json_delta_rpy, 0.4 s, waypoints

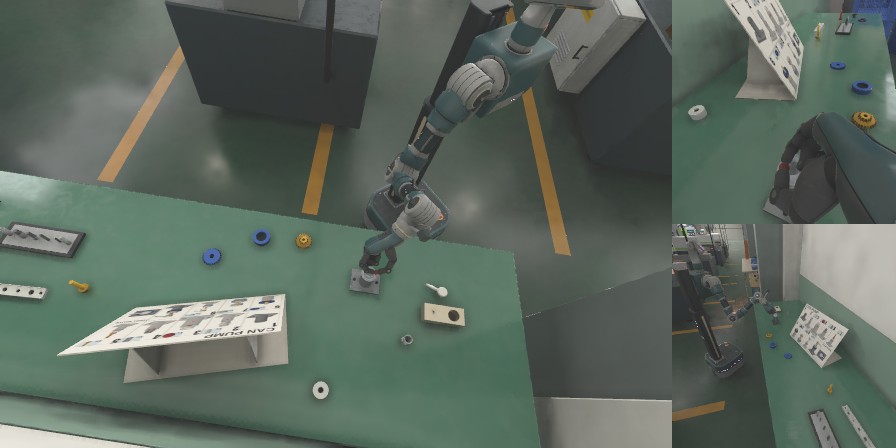R 339 -647 903, 53 -36 -77, -56 -83 0, 1, tips 18 34 106, 18 57 108, 6 44 68, -10 41 60, -22 40 55. Base. Camera 493 -955 1753, -36 31 -88, 53 84 8

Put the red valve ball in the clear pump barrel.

{"arm": {"position": {"x": -12.7, "y": -7.8, "z": -5.6}, "rotation": {"roll": -0.1, "pitch": 0.0, "yaw": -0.4}, "grip": 0.00, "thumb": {"thumb_x": 0.0, "thumb_y": 2.6, "thumb_z": -1.7}, "index": {"index_x": 1.0, "index_y": -2.6, "index_z": -1.6}, "middle": {"middle_x": 0.0, "middle_y": 0.1, "middle_z": 0.1}, "ring": {"ring_x": -0.1, "ring_y": 0.2, "ring_z": -0.2}, "little": {"little_x": 1.1, "little_y": 0.0, "little_z": 0.6}}, "base": {"forward": 0.0, "left": 0.2, "turn_left": 0.0}}
